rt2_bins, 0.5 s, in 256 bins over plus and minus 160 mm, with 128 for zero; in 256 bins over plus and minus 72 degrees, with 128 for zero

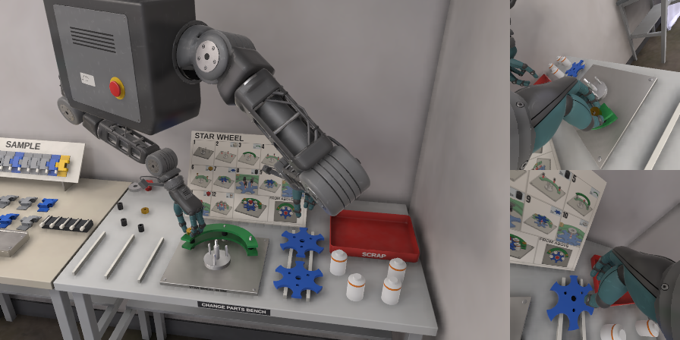R 347 -274 129, 0 0 -100, 100 0 0, 40, tips 15 19 125, 24 74 125, 6 74 125, -10 40 66. L 125 -3 65, 0 1 -100, -3 100 1, 17, tips 19 -37 124, 24 -68 125, 6 -71 124, -10 -40 61. Base. Camera -622 -822 860, 70 53 -48, 60 -80 0

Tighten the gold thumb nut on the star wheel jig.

0 128 128 128 128 128 128 150 128 128 128 128 128 128 128 128 128 128 128 128 130 128 128 128 128 84 249 127 127 127 128 128 128 128 129 128 128 127 126 128 128 128
